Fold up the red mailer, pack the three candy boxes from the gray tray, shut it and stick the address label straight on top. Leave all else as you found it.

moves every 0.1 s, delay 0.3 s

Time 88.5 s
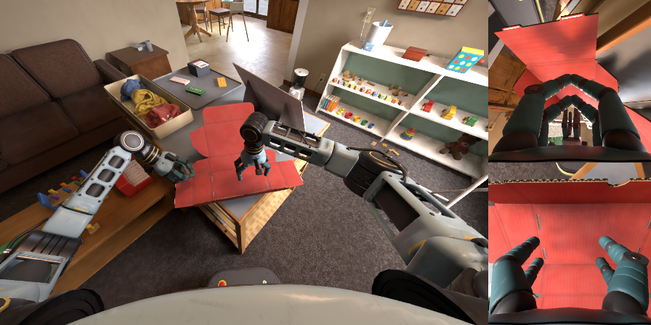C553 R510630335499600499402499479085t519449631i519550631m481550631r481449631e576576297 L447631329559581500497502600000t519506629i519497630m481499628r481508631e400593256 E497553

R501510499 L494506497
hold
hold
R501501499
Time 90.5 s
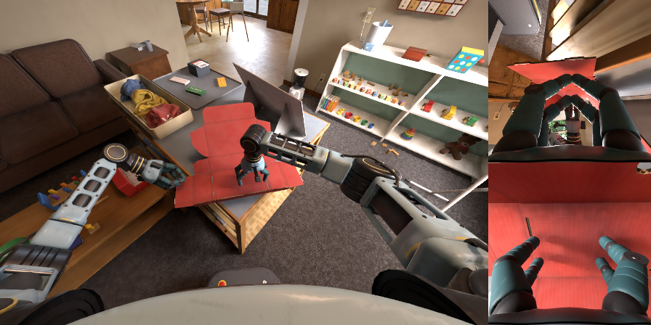C553 R510639335499600500402499479085t519449631i519550631m481550631r481449631e575580295 L439636328569572503496499600009t519517634i519492633m481491632r481512633e398595250 E497553

Lt500510491m500486488r500515487
hold
R501502499 L501502501t500502498i500498498
R501506499 L503504505500500502500
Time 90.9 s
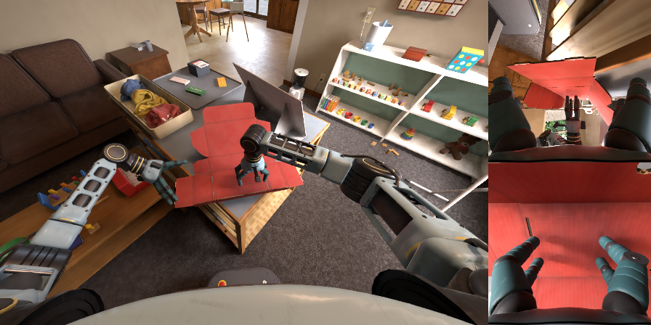C553 R510639335499600500402499479085t519449631i519550631m481550631r481449631e575580295 L439636328569572503496499600112t519590617i519410617m481413620r481586621e398595250 E497553

R501509499 L506506509499499504500
R501511499 L510507512498498507500
R501510499 L515508512498498507500
L521508511499500505500
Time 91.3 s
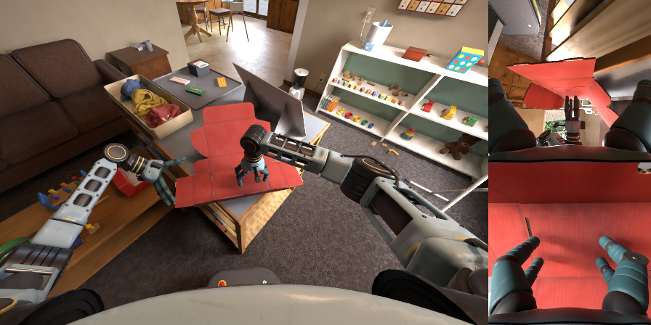C553 R510640335499600500402499479085t519449631i519550631m481550631r481449631e575580295 L439637328569573503496499600112t519594613i519406613m481408615r481594613e398595250 E497553

L522507505500501503500
L520506498500502501500
L515503489500503501500
L510502481500503500500
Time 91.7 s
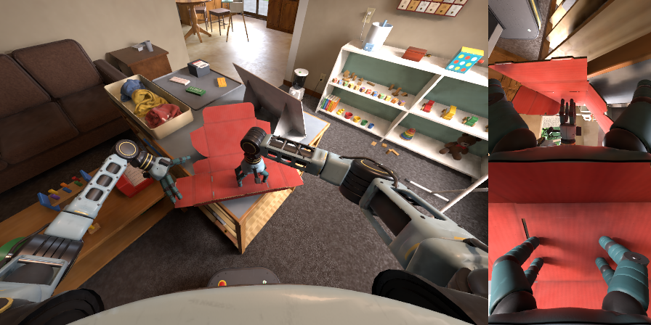C553 R510642336499600500402499479085t518449631i519550631m481550631r481449631e575581295 L442639333564577503494501600112t519594613i519405613m481408615r481594613e401595255 E497553

L507501475501503500500
Rm500501500 L506500473502503500500
L507500475502500500500
L508501480501496500500r500498501
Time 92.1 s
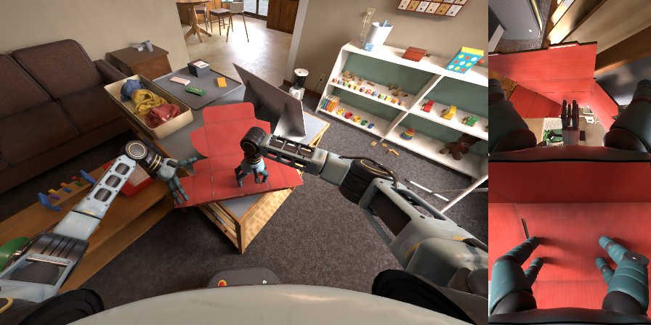C553 R510642336499600500402499479085t518449631i519550631m481550631r481449631e575581295 L448641331563578501497501600112t519594613i519405613m481408615r481594613e402597255 E497553

Ri500501501 L510502487500492499500
Rm500501501 L510502493499488499500r500495504
L510501497499487499500
Rt500501500 L509502500499488500500
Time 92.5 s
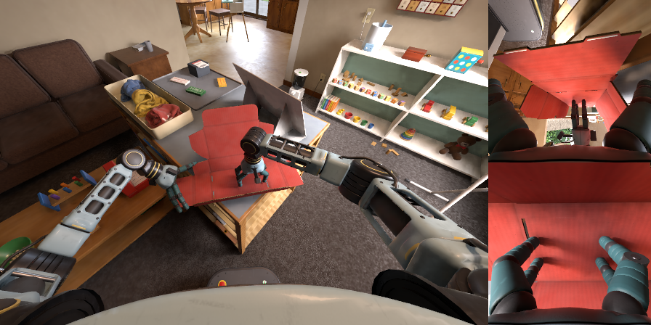C553 R510642336499600500402499479085t518449631i519550631m481550631r481449631e575581295 L450640323562578503497498600112t519594613i519405613m481408615r481598610e399597247 E497553

Rm500501500 L507501501499491500500r500502498
L504502502r500503497
Ri500501500 Lr500504496
Rr500500501 Lm500497497r500505496
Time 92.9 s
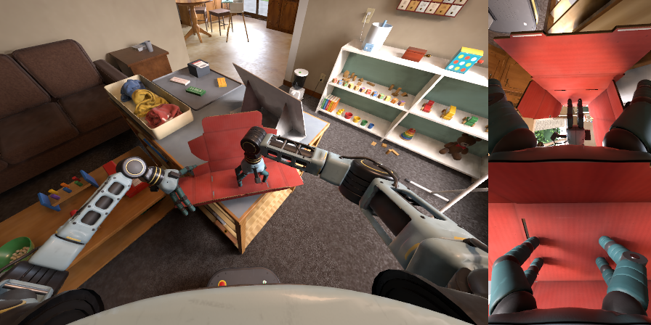C553 R510642336498600500402498479085t518449631i519550631m481551632r481449631e575581295 L453640322562578512483498599112t519594613i519405613m481408615r481591616e398598242 E497553

Lm500496497r500505495
Lm500496496r500504496
L501501500500500500500
Lm500501500r500499501
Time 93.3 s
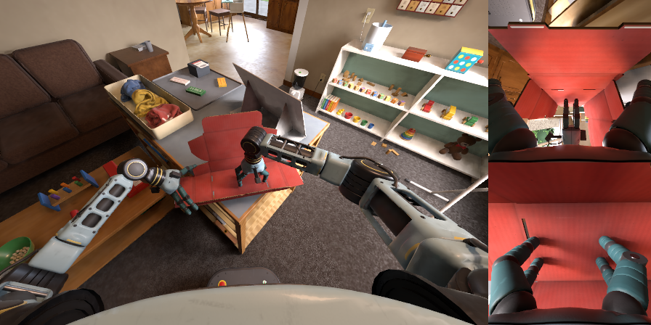C553 R510642336498600500402498479085t518449631i519550631m481551631r481449631e575581295 L454640322561578514479499598112t519594613i519405613m481408615r481593614e398598241 E497553

Lm500501501
Rt500499500m500500499 Lt500497502i500503502m500504503r500497502
Ri500502499 L500500501500500501500t500487509i500514509m500514509r500497503
L499498504499500503500t500487509
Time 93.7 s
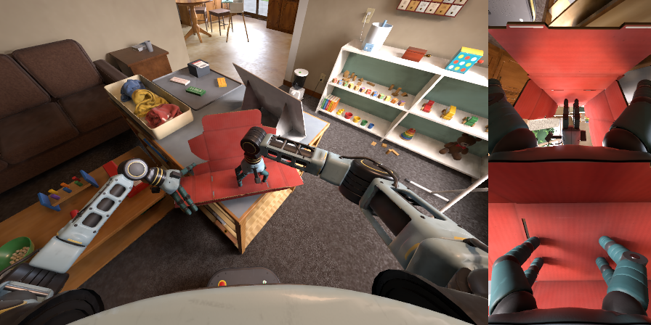C553 R510642336498600500402498479084t518450631i519550631m481551631r481449631e575581295 L454640322561578514479499598112t519594613i519405613m481404612r481598610e398598241 E497553

Rr500500499 L498497506499500504500t500487508i500513508m500501501
Ri500502500 L497497509499500505500t500490506i500512508m500494496
L498498507t500489507i500512508
Lt500488506i500512507
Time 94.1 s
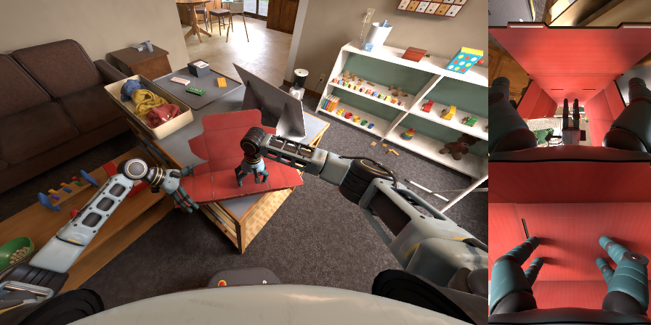C553 R510642336499600500402499479085t518449631i519550631m481551631r481449631e575581295 L454640322561578514479499598112t519583621i519415620m481414619r481595612e398598242 E497553

Rm500500501 L503500502500500502500t500488504i500512505
L507501502500500504500t500488502i500512503
Ri500502501 L508501502t500486501i500510501
Rt500500501 Lt500487500i500513500
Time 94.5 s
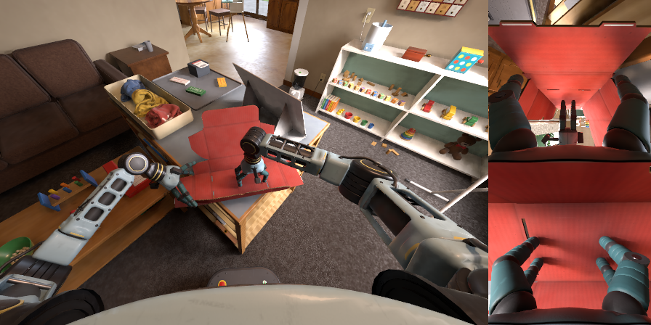C553 R510642336499600500402499479085t518449631i519550631m481551630r481449631e574581295 L452639325558581513479499598112t519570629i519429628m481408615r481595613e398597245 E497553

Rm500500501 Lt500488500i500512500
Lt500488500i500499500
Rt500501500i500501500 Lt500488500
R502506499i500499500m500498500r500503501 Lt500499500i500504500m500502501r500497502
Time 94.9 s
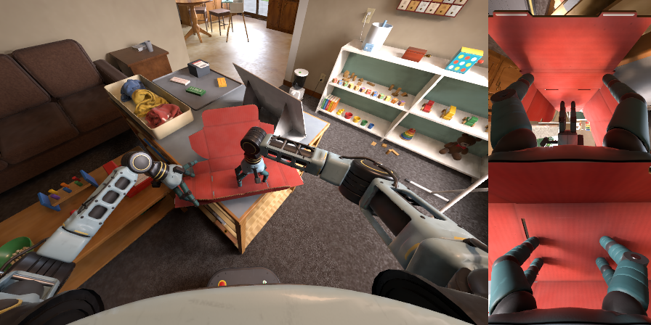C553 R510642336498600500402498479086t518449631i519551631m481551631r481449631e575581295 L454639325555583513479499598095t519553631i519442631m481408614r481596612e399598246 E497553

Rt500504500i500493500m500492500r500509501 Lt500498500i500514501m500507506r500492507
Rt500508500i500488500m500488500r500513501 Lr500493506
Rt500506501i500490501m500490501r500509501 Lt500496500i500513501m500508506r500492507
Ri500493501m500494501r500504501 Lr500492507
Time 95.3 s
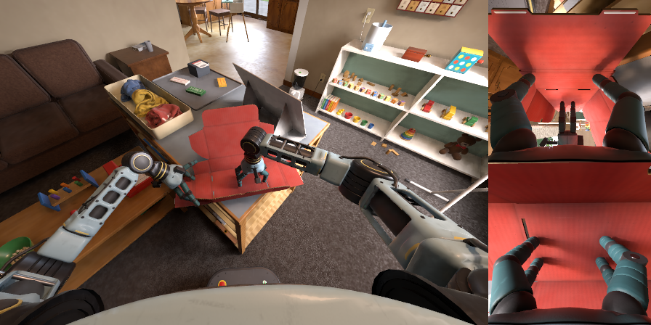C553 R510642336498600500402498479086t518449631i519551631m481551632r481450631e575581295 L454639326555583513479498598081t519540631i519443631m481408615r481595612e399598246 E497553

Rt500500501i500498500m500499500r500500501 L502502500m500506504r500492506
Rt500499500i500499500m500501500r500498500 Lt500499500
Ri500501500 Lt500499500
Rt500498499m500502500r500497499
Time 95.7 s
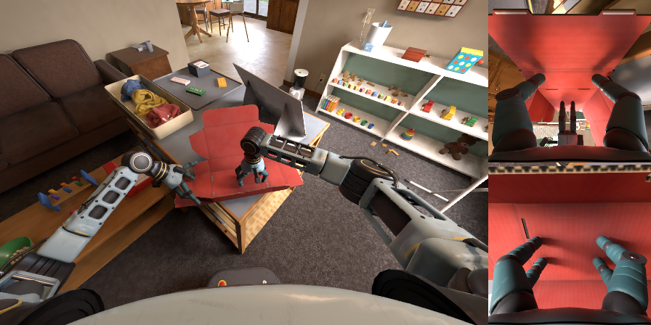C553 R510642336499600500402499479077t518453632i519546631m481546632r481456632e575581295 L454639326555582514479498598064t519539631i519458632m481414620r481591616e399598247 E497553

Ri500502500m500503500
Rr500496500
Ri500502500
Rt500499500m500503500
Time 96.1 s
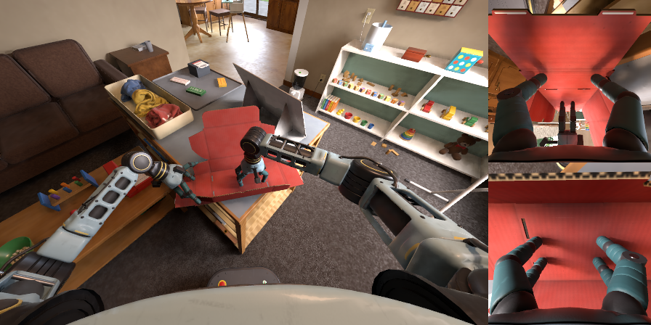C553 R510642336499600500402499479077t518453631i519547631m481546631r481455631e575581295 L454639326555582514479498598062t519538631i519460632m481416621r481588618e399598247 E497553

Ri500503500r500495500
Rt500498500i500504500m500505500r500493500
Ri500505500m500506500r500492500
Ri500505500r500492499
Ri500505500m500506499r500494499
Rm500507499
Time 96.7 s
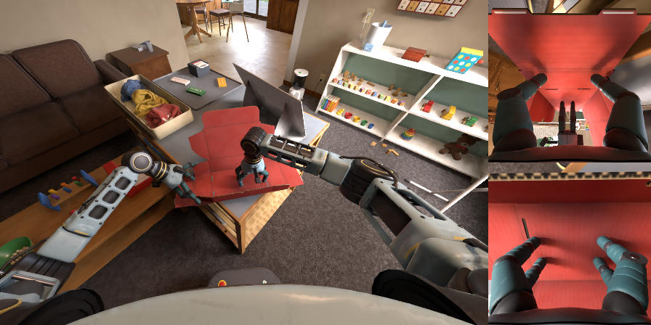C553 R510642336498600500402499479081t518450631i519547631m481547631r481454631e575581295 L454639326555582513479498598062t519538631i519460632m481416621r481588618e399598247 E497553

Ri500505499r500501500
Rm500500501
Rm500497500r500503500
Ri500505500
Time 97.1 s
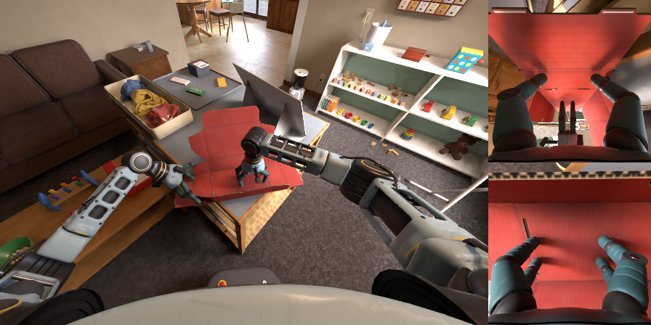C553 R510642336498600500402498479083t518449631i519549631m481552631r481447631e575581295 L454639326555582514479498598062t519538631i519460632m481416621r481588618e399598246 E497553

hold
Rt500501501m500497501
Rm500497501
Rt500501501i500502500
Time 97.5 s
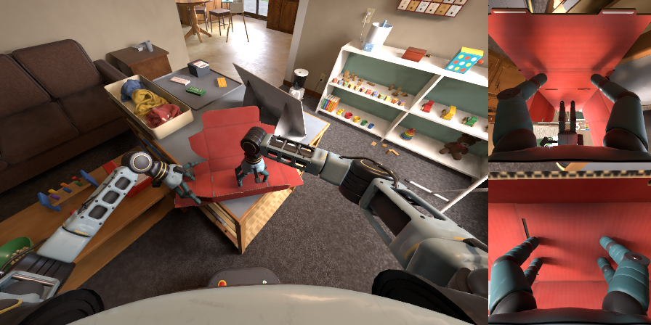C553 R510642336499600500402499479087t518449631i519552631m481552631r481449631e575581295 L454639326555582513479498598062t519538631i519460632m481416621r481588618e399598246 E497553

Lt500495500i500505499m500506503r500493505
Rt500502500 Lm500508504r500490506
Ri500499500
Lm500505502
Rt501503500i500498500 Lt500495499i500506499m500509504r500488506
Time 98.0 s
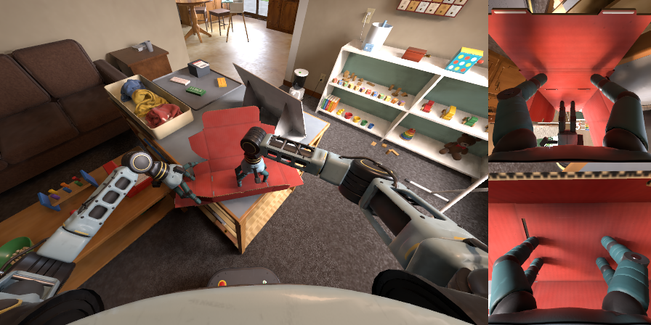C553 R510642336499600500402499479089t518448631i519553631m481551631r481449631e575581295 L454639326555582513479498598060t519537631i519461632m481417622r481588618e399598246 E497553

Lt500495499
Ri500497501 Lr500490505
Rt500503501 Li500502500m500505502
Ri500497501m500497501 Lt500495499i500505499m500508504r500490505
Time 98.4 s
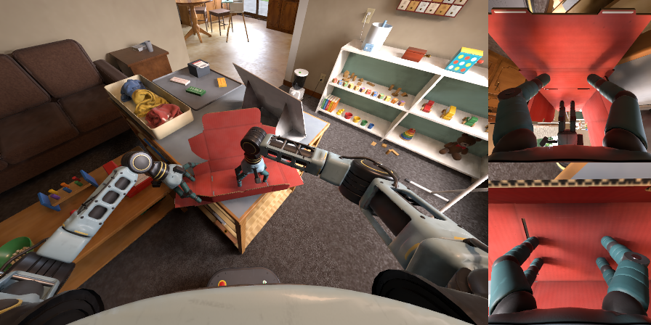C553 R510642336499600500402499479089t519448631i519553631m481551631r481449631e575581295 L454639326555582514479498598050t519532631i519465631m481424625r481582621e399598246 E497553

Ri500496500 Lt500495499i500506499m500509504r500490505
Lt500494499i500507499m500511505r500489505
Ri500495501 Lt500492499i500510498m500513505r500486506
Lt500489499i500513498m500517506r500483507
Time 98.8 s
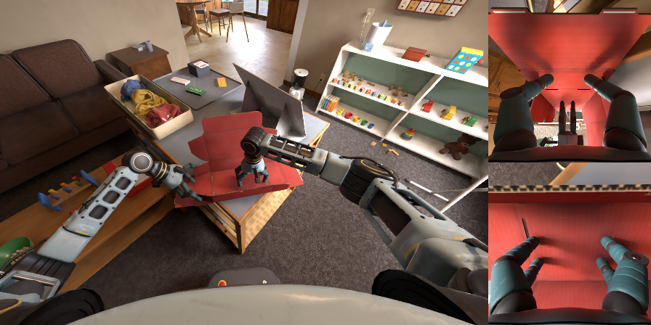C553 R510642336499600500402499479088t519449631i519553631m481551631r481449631e575581295 L454639326555583513479498598041t519527630i519470630m481429627r481574625e399598246 E497553

Rt500504501i500497501 Lt500490498i500512497m500517505r500483506
Lt500491499i500511498m500517504r500484505
Ri500496500 Lt500521503i500480503m500523496r500474497
Rm500496500 Lm500524493r500474494
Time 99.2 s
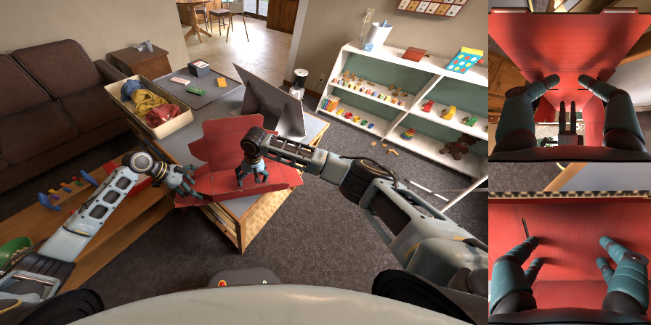C553 R510642336498600500402498479086t519449631i519551631m481551631r481449631e575581295 L454639326555583513479499598021t519517629i519480629m481440632r481561631e399598247 E497553

Lm500521491r500476491
Lm500514493r500484492
hold
Lt500501500m500503499r500495498
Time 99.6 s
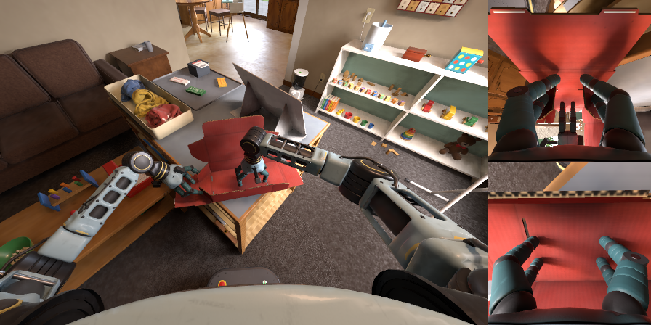C553 R510642336499600500402499479085t519449631i519550631m481551631r481449631e575581295 L454639325555583513479499598037t519528631i519474630m481462632r481539633e399598247 E497553

Lm500499501r500499500
Rt499505500i500497501 Lm500497502r500502502
Lm500496503r500504503
Lm500495503r500505504
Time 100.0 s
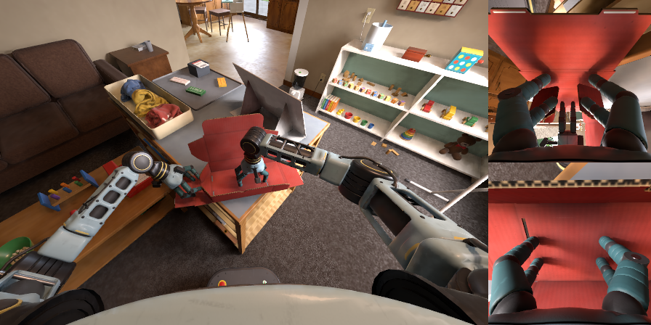C553 R510642336499600500402499479085t519449631i519550631m481551631r481449631e575581295 L454639325555583513479499598053t519535631i519465631m481474626r481525626e399598247 E497553

Lm500495503r500505503
Ri500497501 Lm500495502r500505503
Rm500497501 Lm500496502r500504502
Rt500503501 Lr500504502
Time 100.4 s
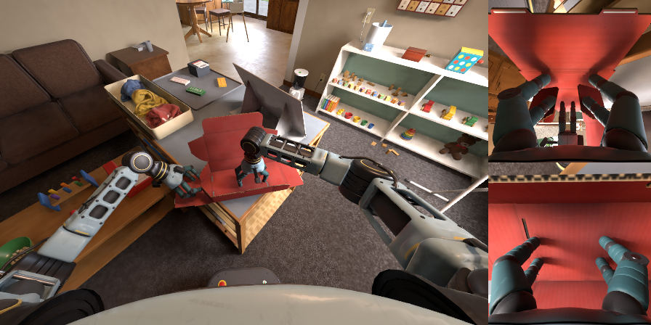C553 R510642336499600500402499479084t518450631i519550631m481550631r481449631e575581295 L454639326555583513479499598054t519535631i519465631m481470629r481529628e399598247 E497553

Lm500498501
hold
hold
L504501500t500508500i500493500m500492500r500508499
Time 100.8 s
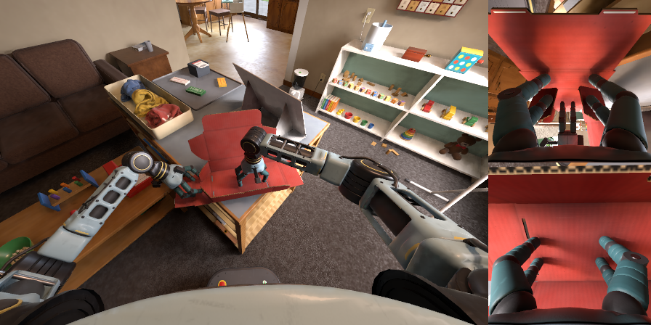C553 R510642336498600500402498479084t518450631i519550631m481550631r481449631e575581295 L454639326555583513479499598054t519535631i519465631m481464631r481535631e399598247 E497553

Rt501502500 L508501501t500511500i500489500m500487500r500513499
L512501502m500487499r500513499
Ri500498500 L516501503m500490499r500510499
Rm500498500 L518501503
